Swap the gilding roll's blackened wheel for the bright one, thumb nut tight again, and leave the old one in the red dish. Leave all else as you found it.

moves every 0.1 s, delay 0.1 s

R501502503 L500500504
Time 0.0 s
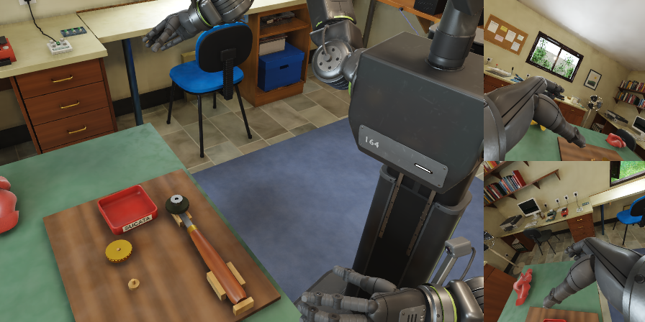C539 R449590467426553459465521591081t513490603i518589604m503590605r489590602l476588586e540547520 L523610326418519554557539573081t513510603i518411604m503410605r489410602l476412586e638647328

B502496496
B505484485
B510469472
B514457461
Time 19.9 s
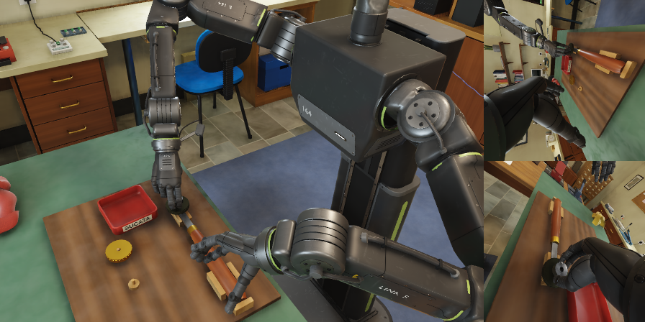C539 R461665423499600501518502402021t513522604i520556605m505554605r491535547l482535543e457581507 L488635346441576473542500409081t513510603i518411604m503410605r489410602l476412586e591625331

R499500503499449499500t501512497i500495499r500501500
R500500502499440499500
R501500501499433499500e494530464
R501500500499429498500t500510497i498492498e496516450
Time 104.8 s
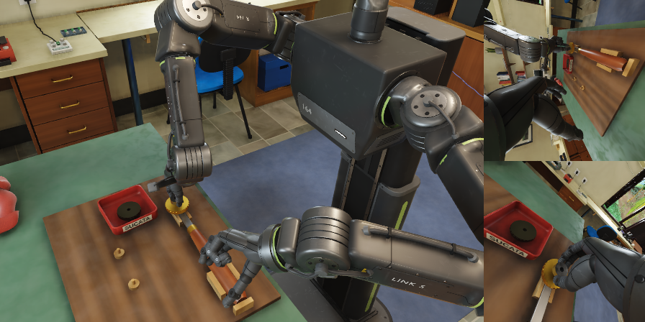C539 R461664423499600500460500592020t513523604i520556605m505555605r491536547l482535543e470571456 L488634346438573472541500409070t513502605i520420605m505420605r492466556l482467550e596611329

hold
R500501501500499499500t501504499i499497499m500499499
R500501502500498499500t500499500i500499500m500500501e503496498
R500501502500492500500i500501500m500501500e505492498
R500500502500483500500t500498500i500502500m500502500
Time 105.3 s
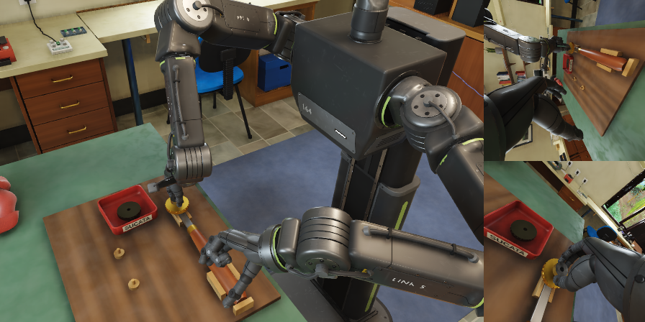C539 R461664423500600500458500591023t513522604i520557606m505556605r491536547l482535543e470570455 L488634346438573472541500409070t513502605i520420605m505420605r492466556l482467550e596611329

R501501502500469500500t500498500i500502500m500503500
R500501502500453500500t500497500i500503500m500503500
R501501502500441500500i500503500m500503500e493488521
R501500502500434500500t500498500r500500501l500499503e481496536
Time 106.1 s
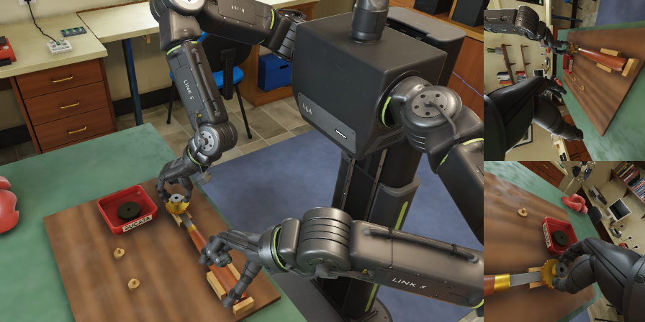C539 R461665423501600501400501499031t512518604i520562606m505562605r491534551l482534547e462569475 L488634346438573472541500409070t513502605i520420605m505420605r492466556l482467550e596611329

R502500502499430500500r500500502l500500501e473539593
R500500503498431500500l500500501e483542591
R498500503498432500500r500500502e493536579
R497501504498433500500r500500502l501500501e500524559
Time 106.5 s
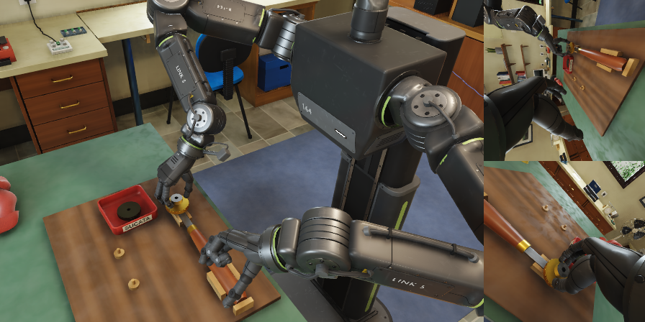C539 R462665423501600502430502429032t512518604i520562606m505562605r491534553l481534548e455582502 L488634346438573472541500409070t513502605i520420605m505420605r492466556l482467550e596611329

R498501502498437500500e503505534
R498499500497446500500e504486509
R498499499496456500500l500499501e503484497
R497498498497462500500e500502501
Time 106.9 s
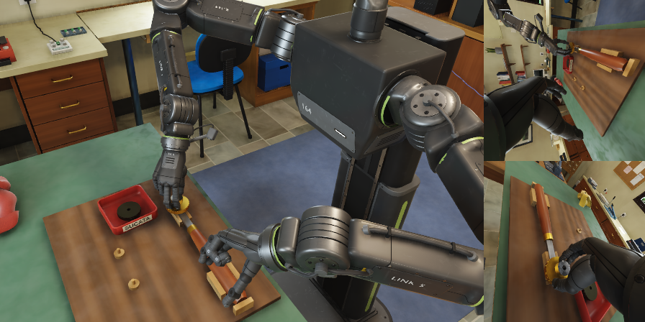C539 R461665424500600503485503401032t512518604i520562606m505563605r492534555l482534549e456583510 L488634346438573472541500409070t513502605i520420605m505420605r492466556l482467550e596611329

R497499497498459500500e496534510
R499500499499448499500
R500500501499438498500
R501499501498431498500
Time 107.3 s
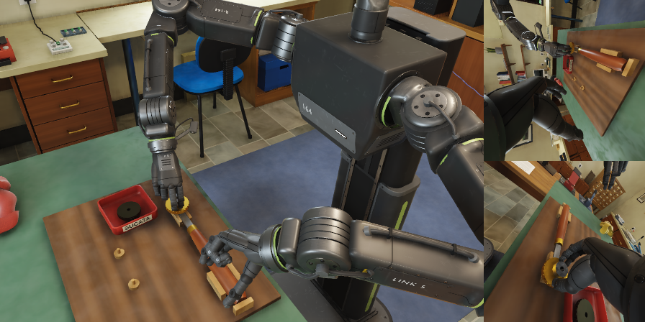C539 R460665423498600503532503405032t512518604i520562606m505562605r492533555l482533550e455589510 L488634346438573472541500409070t513502605i520420605m505420605r492466556l482467550e596611329

R502499500498429498500e495522458
R503500499498429498500e497511447
R503500499499441498500e498499448
R502500499500462499500
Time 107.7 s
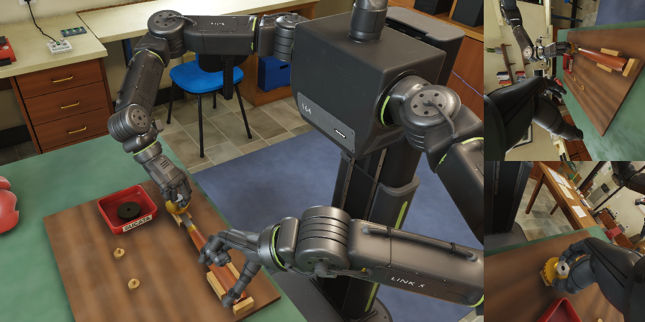C539 R460665423500600500593500463032t512517604i520562606m505562605r492533555l482533550e453600496 L488634346438573472542500409070t513502605i520420605m505420605r492466556l482467550e596611329

hold
hold
hold
hold
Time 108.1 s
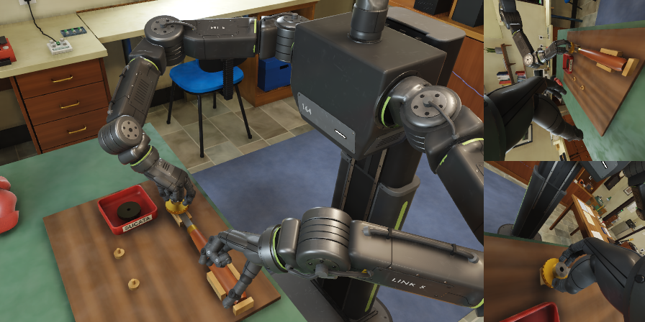C539 R461664423500600500599500486032t512517604i520562606m505562605r492533555l482533550e453599492 L488634346438573472541500409070t513502605i520420605m505420605r492466556l482467550e596611329

Rt500502501i500496500m500497500
R500501501500501500500t500504501i500494500m500495500
R500501502500503500500t500504500i500494500m500495500
R500501502500505500500t500506500i500499500m500495500
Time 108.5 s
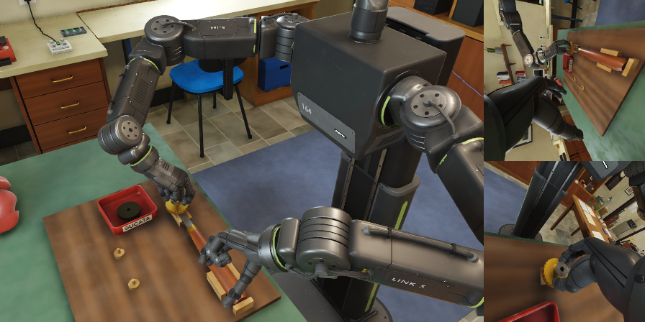C539 R460664423500600500599500485026t513520605i520559606m505559605r492533555l482533550e453599492 L488634346438573472541500409070t513502605i520420605m505420605r492466556l482467550e596611329

R500501502500514500500t500504499i499497499m500499499
R500501502500526500500t501508498i499495498m500497498r500501499l500500499
R500501502500542500500t501511497i499492498m500495498r500500497l501500498e501492534
R500500502500556500500t502512496
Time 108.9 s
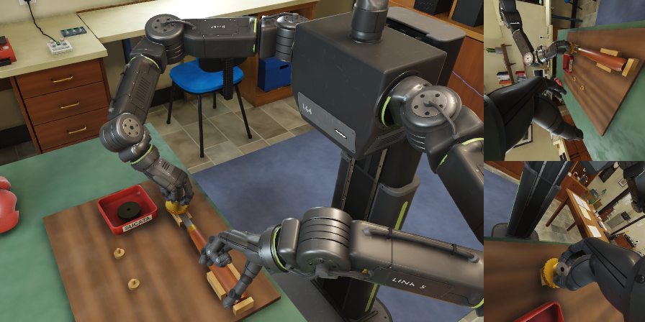C539 R461665423500600501596500472022t512523604i520558605m505557605r492534555l482533550e453599495 L488634346438573472541500409070t513502605i520420605m505420605r492466556l482467550e596611329

R500500502499564501500t503511497r500500498l501501498e504479543
R501500502499566500500t503511497i498491498m500494498r500500498l501500498
R501500502498557500500r500500498l500500498e507464523
R501500501498545499500r500500498l500500498
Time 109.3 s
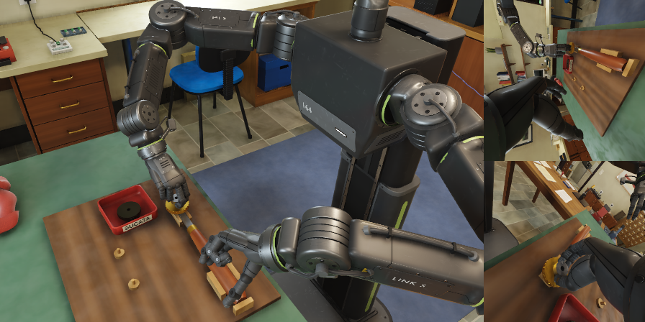C539 R460665423499600502552502415020t512525604i521558605m505556605r492534552l483533547e455591509 L488634346438573472541500409070t513502605i520420605m505420605r492466556l482467550e596610329

R501500501498536499500
R501500502499532500500r500500498l500500498e508455486
R503501502500532499500e504476494
R504501502500535499500e499513513
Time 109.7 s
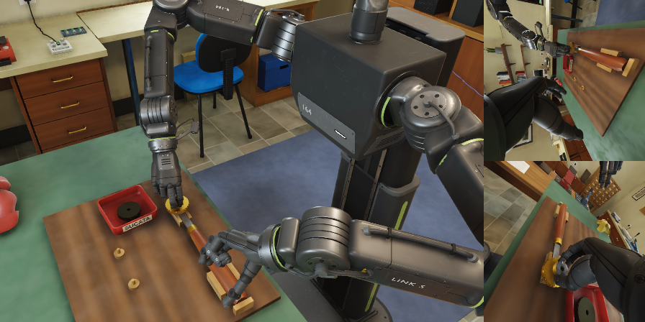C539 R460665423499600501512501401020t513524604i520557605m505556604r492534549l482533545e457578507 L488634346438573472542500409070t513502605i520420605m505420605r492466556l482467550e596611329

R502501502499540500500m500496499r500501499l500501499e496540525
R499500502499547501500
R499500501499557502500
R499500501499564501500e494524481
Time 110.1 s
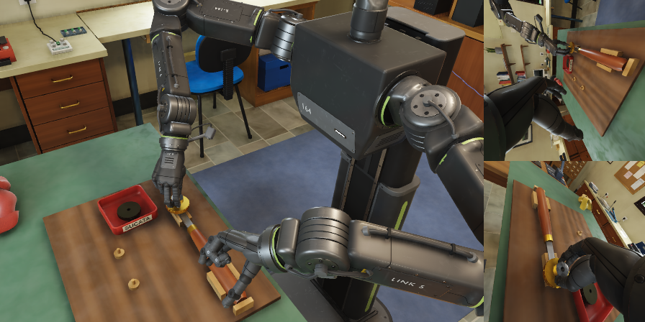C539 R461665424501600502468502405020t511524604i520557605m505556605r492534548l482534543e456591512 L488634346438573472541500409070t513502605i520420605m505420605r492466556l482467550e596611329

R500500500499569501500t504511497m500495498r500501499l500501499e493512461
R501500500499570501500e496492440
R502500500500570501500e504466420
R501500500501570502500e516445408
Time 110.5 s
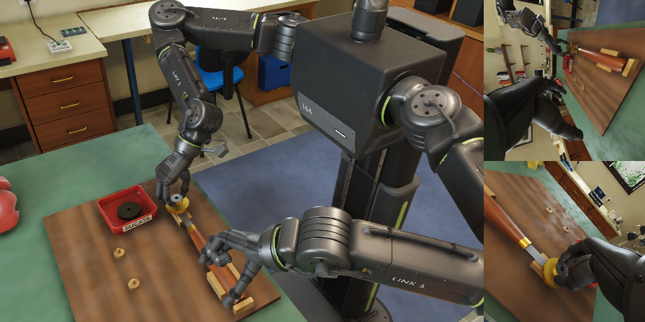C539 R461665423502600500412502453020t512524604i520557605m505556604r492535547l482535543e454591496 L488634346438573472542500409070t513502605i520420605m505420605r492466556l482467550e596611329

R500500501502570503500e527440409
R500500501502570503500e534450418
R500499501502571502500e535465432
R500499501501571501500e532477445
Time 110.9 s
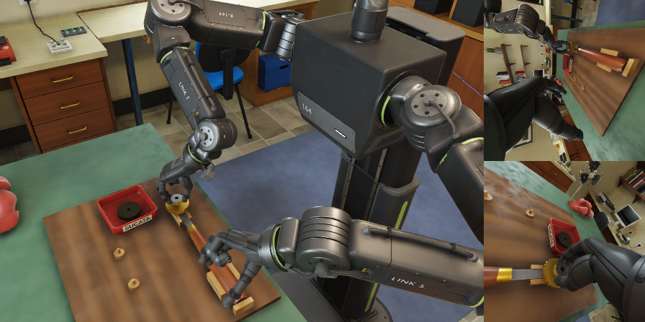C539 R461665423501600499404501529020t511524604i520556605m505556604r492535547l482535543e462575469 L488634346438573472542500409070t513502605i520420605m505420605r492466556l482467550e596611329

R500500501501571501500t505513496m500496499r499501499e528486456
R501500500501562500500e522492467
R501500500501542500500
Ri499494499m500498500
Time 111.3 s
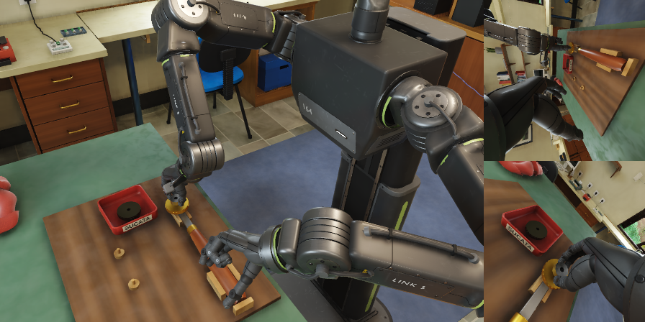C539 R461665423500600500449500586020t512523604i520556605m505555604r491536547l482535542e469572457 L488634346438573472542500409070t513502605i520420605m505420605r492466556l482467550e596611329

hold
hold
hold
R502501502500499499500t503511497e503495499
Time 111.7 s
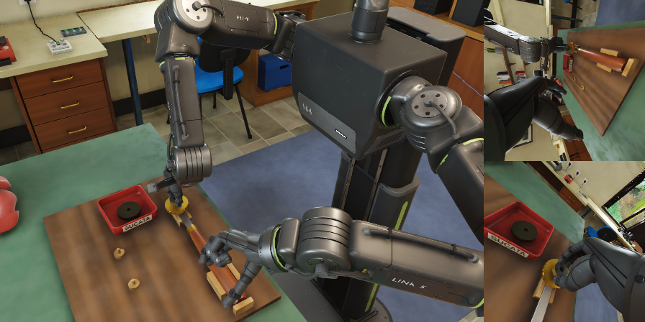C539 R461665423499600500459500591020t513523604i520556606m505555605r491536547l481535542e469572456 L488634346438573472541500409070t513502605i520420605m505420605r492466556l482467550e596611329

R501501502500496499500t501505499i500497499m500499499e505493497
R501500502500488500500t500499500i500501500m500501500e506490498
R501500502500478500500t500499500
R501500502500461500500t500498500i500502500m500502500
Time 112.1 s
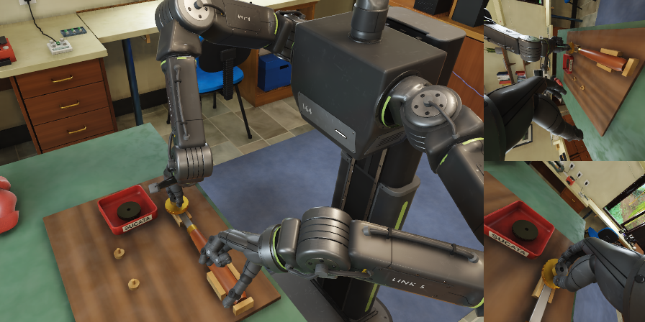C539 R461665423500600500453500588023t513521604i520557606m505556605r491536547l481535542e471569455 L488634346438573472541500409070t513502605i520420605m505420605r492466556l482467550e596611329

R501501502500446500500t500498500i500502500m500503500e499484515
R501501502500436500500t500496500i500504500m500505500e488491528
R501501502500432499500e474503545
R501501502500431499500m500502500e470507554
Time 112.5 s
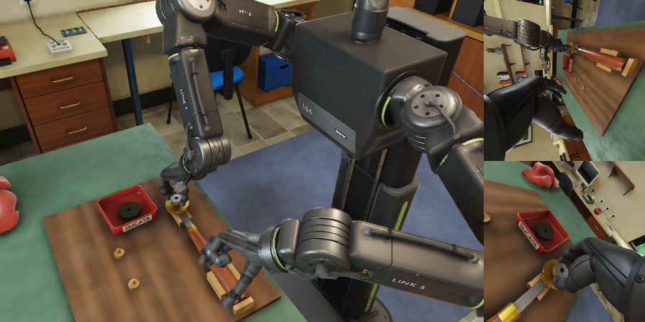C539 R461665423500600501412500547030t513518604i520561606m505560605r491536547l481535542e468567463 L488634346438573472541500409070t513502605i520420605m505420605r492466556l482467550e596611329

R501501502499430500500r500499503l500499503e469513564
R502501501499430500500e468523577
R502500501498430500500r500498506l501498505e471535588
R501500502498430500500r500499503l501499502e478541593
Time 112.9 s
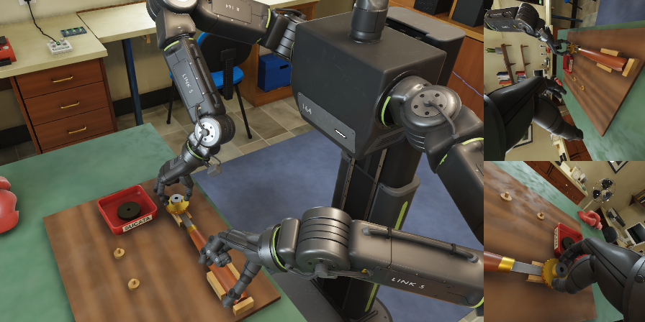C539 R461665423501600501405502470032t513517604i520562606m505561605r491535549l481534545e458573485 L488634346438573472541500409070t513502605i520420605m505420605r492466556l482467550e596611329

R499500503498431500500l500500501e488540587
R498501504498432501500m500501500r500500502l500500501e497531570
R497501503498434500500e502516547
R498500501498442500500
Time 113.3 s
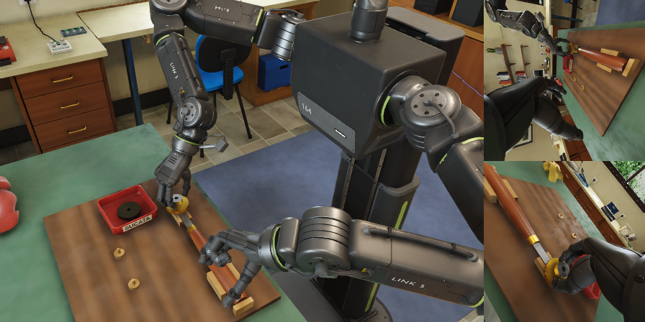C539 R462665424501600502445503417032t513517604i520562606m505561605r491534552l482533547e456583505 L488634346438573472541500409070t513502605i520420605m505420605r492466556l482467550e596611329

R498499499497452500500i500499499r500500502l501500501e504480499
R497498498497460500500l501500501e501491498
R497499498497463500500m500499500l500500501e498517507
R498500499498455500500l500500501e495545512
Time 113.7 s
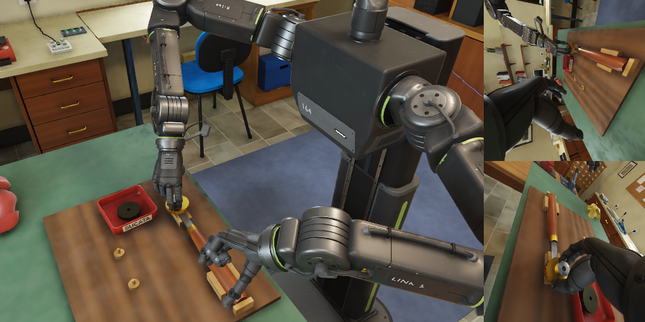C539 R461665424500600502507502400032t513517604i520561605m505562605r491534555l482533549e456582509 L488634346438573472541500409070t513502605i520420605m505420605r492466556l482467550e596611329

R500500500499444499500l500500501
R501499501499435498500
R502499500498431498500
R503499499498429498500e495516453
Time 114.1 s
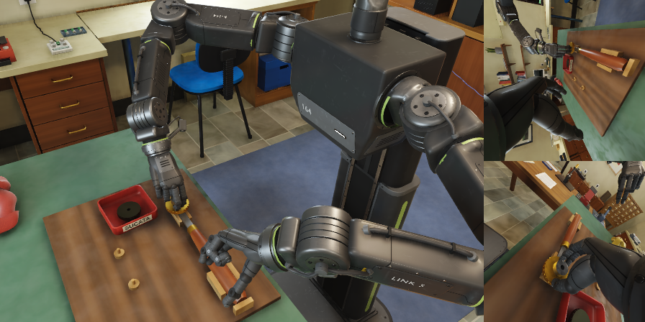C539 R460665424499600502563503422033t513517604i520562605m505562605r491534555l482533550e454598506 L488634347438573472542500409070t513502605i520420605m505420605r492466556l482467550e596611329

R503500499499431498500e498503444
R502500500499449499500
R501500500500471499500
hold
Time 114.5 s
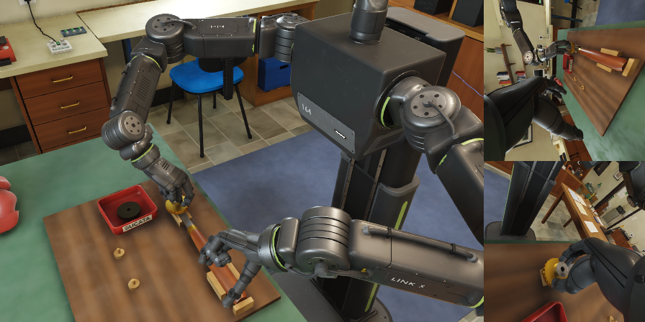C539 R461665423500600499598500480032t513517604i520561605m505562605r491534555l482533550e453599493 L488634346438573472541500409070t513502605i520420605m505420605r492466556l482467550e596611329

hold
hold
hold
Rt500504500i500496500m500496500
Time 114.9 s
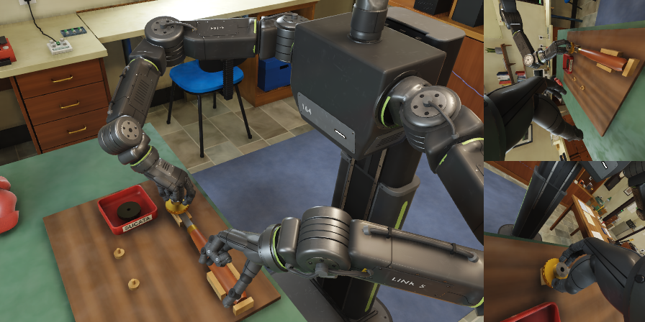C539 R461665423501600500599499486032t513517604i520561605m505562605r491534555l482533550e453599492 L488634346438573472541500409070t513502605i520420605m505420605r492466556l482467550e596611329

R500501501500501501500
R500500501500502501500t500504500i500496500m500496500
R500500502500505500500t500504500i500501500m500496500
R500501502500514500500m501500500
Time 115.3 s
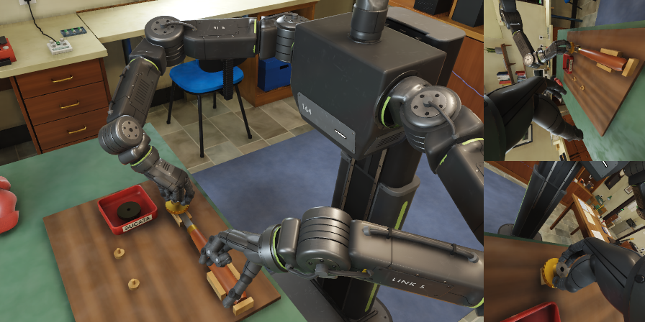C539 R461664423500600500599500484024t513521604i520559605m505558605r491534555l482533550e453599492 L488634346438573472541500409070t513502605i520420605m505420605r492466556l482467550e596611329

R500501502500526500500t500501500i499500500m501500500e499495522
R500501502500542500500t500503499i499497500m500497499
R500501502500555500500t500508498i499494499m499494498r500500498l500500498e502485542 Le498498499
R501501503499564500500t501511497i499493499m499493498l501500498
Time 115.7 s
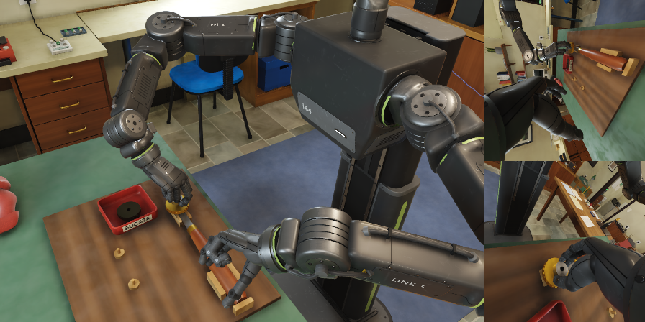C539 R460665423499600501585501447022t512524604i520558605m505557605r491534555l482533549e453597501 L488634346438573472541500409070t513502605i520420605m505420605r492466556l482467550e596610329

R501500502499566500500r500500497e506469536
R501500502498557500500t502510497i499493498m500494498l501501498 Le498503500
R501500501498545499500r500500498
R501500501498535499500r500500498l500500498
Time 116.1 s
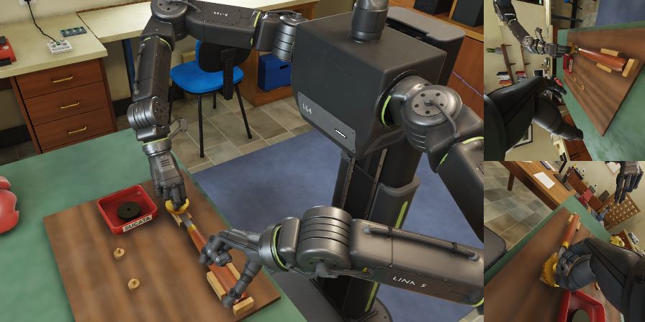C539 R460665423499600501534501406020t512525604i520558605m505556605r491534552l482534547e455588509 L488634346438573472541500409070t513502605i520420605m505420605r492466556l482467550e596611329

R501500501499531500500r500500498l500500498e507457485
R503500502500530499500e506468489
R505501502500533499500r500500498l500500498e500505509
R504501502499539499500e497537523
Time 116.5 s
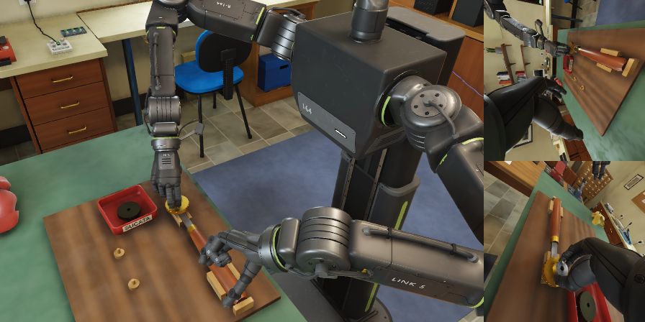C539 R460665424500600501504501400020t512524603i520558605m505556605r492534550l482534545e457578506 L488634346438573472541500409070t513502605i520420605m505420605r492466556l482467550e596611329

R500500501499545501500e495544523
R498500501499555502500t505511497i500495499m500495499r500501498l500501499
R499500501499562502500e494529486
R500500500498568501500e494516464
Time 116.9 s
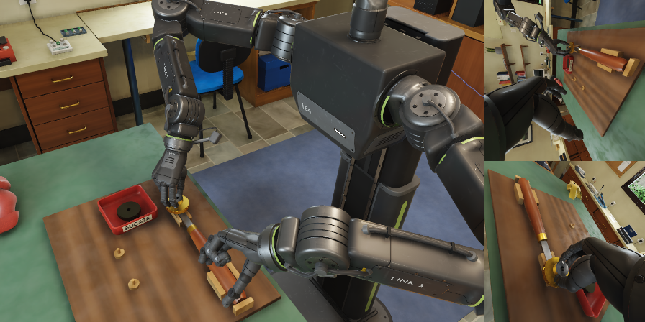C539 R461665424501600502455502411020t512524603i520558605m505556605r492534548l482534543e456590512 L488634347438573472541500409070t513502605i520420605m505420605r492466556l482467550e596611329

R501500500498570501500e495495445
R502500499499570501500e501472425
R501500499501570502500e513449410
R501500500502570502500e525441407
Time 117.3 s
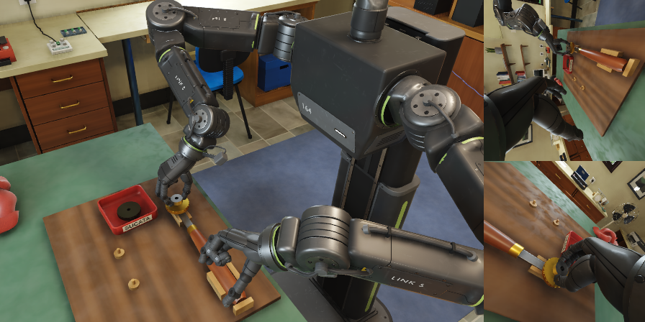C539 R461665423503600499403502477020t512524603i520557605m505556605r492535547l482534543e454587490 L488634347438573472542500409070t513502605i520420605m505420605r492466556l482467550e596611329

R500499501502570502500e534447415
R499499501502571502500e535461429
R499499501502571502500e533475443
R500500501501570501500e529485454
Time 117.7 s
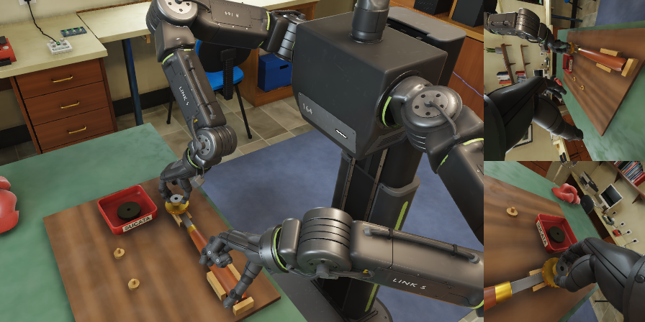C539 R461665423501600499410501544020t513524603i520557605m505555605r492535547l482534543e461575470 L488634346438573472542500409070t513502605i520420605m505420605r492466556l482467550e596611329

R501500501501565500500e523492465
R501500500501546500500
R501500500501526500500
R501500501
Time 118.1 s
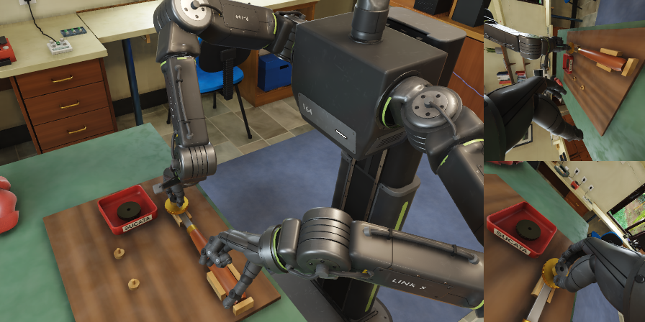C539 R461665423499600500457500590020t512523604i520556605m505555605r492535547l482534543e469572456 L488634346438573472541500409070t513502605i520420605m505420605r492466556l482467550e596611329

hold
R501500502500501499500
hold
Ri499495499m500497499r500501500l500501500
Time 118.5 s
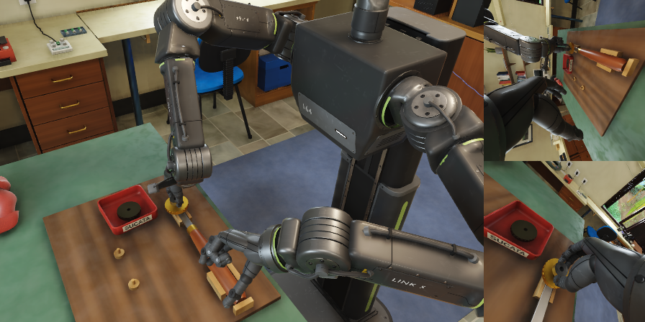C539 R461665423499600500459500591020t512523604i520556605m505555605r492535547l482534543e469572456 L488634346438573472541500409070t513502605i520420605m505420605r492466556l482467550e596611329

R501500502500499499500t501506499i499498500m500499500e503495499
R501500502500498499500t500499500i500501500m500501500r500499500l500499500e506493496
R501501502500492500500r500499500l500499500e507491496
R501501502500483500500t500499500i500502500m500502500
